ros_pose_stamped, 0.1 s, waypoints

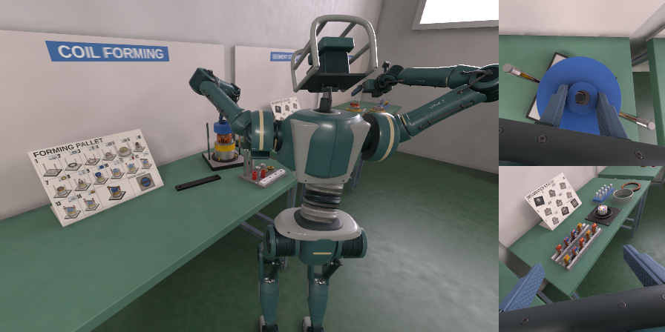R 403 -320 444, 88 0 -47, 1 -100 0, 110. L 572 388 255, 42 28 -87, 56 -83 0, 39. Base. Camera -742 275 599, 90 -3 -43, -2 -100 2
right_pose: {position: {x: 0.4029, y: -0.3205, z: 0.4443}, orientation: {x: -0.856, y: -0.003, z: -0.517, w: 0.000}}
right_gripper: {position: 0.1100}
left_pose: {position: {x: 0.5719, y: 0.3876, z: 0.2552}, orientation: {x: -0.924, y: -0.282, z: -0.248, w: 0.076}}
left_gripper: {position: 0.0391}
base: {forward: 0.0000, left: 0.0000, turn_left: 0.000}

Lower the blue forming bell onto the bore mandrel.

right_pose: {position: {x: 0.4026, y: -0.3212, z: 0.4438}, orientation: {x: -0.858, y: -0.008, z: -0.514, w: -0.004}}
left_pose: {position: {x: 0.5708, y: 0.3872, z: 0.2426}, orientation: {x: -0.923, y: -0.283, z: -0.250, w: 0.071}}
left_gripper: {position: 0.0293}
base: {forward: -0.0003, left: 0.0005, turn_left: 0.000}
